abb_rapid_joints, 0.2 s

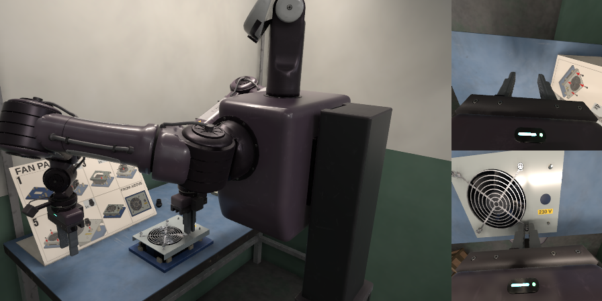R joints 100 17 -115 113 -66 0 4, 367 -30 76, 0 0 -100, -1 -100 0, 8. L joints 103 41 -124 86 -65 11 44, 534 270 81, 0 0 -100, 100 -1 0, 45. Torso joints 734. Base. Camera -313 646 622, 60 -75 -29, -77 -63 3
T_ROB_R: MoveAbsJ [99.8,16.7,-114.8,112.7,-65.9,0.2,4.4], vmax, fine, tool0;
T_ROB_R: g_MoveTo 7.9;
T_ROB_L: MoveAbsJ [103.2,41.1,-123.8,86.1,-65.5,11.3,44.1], vmax, fine, tool0;
T_ROB_L: g_MoveTo 45.1;
Set_torso [733.9];
Set_base [0.0,0.0,0.0];

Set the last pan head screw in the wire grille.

T_ROB_R: MoveAbsJ [99.5,16.5,-115.0,112.5,-65.7,-0.1,4.3], vmax, fine, tool0;
T_ROB_R: g_MoveTo 0.0;
Set_base [0.1,-0.1,0.0];
